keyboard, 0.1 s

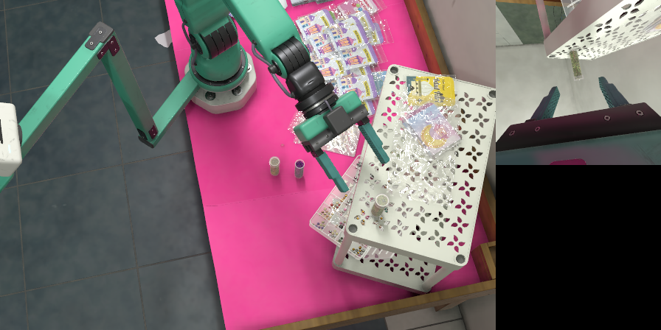R 146 977 358, 53 39 -75, 82 0 58, 75. Camera 1786, -4 93 35, 100 4 0

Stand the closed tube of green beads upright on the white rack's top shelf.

> a1 r14 w2 i3 j2 z5
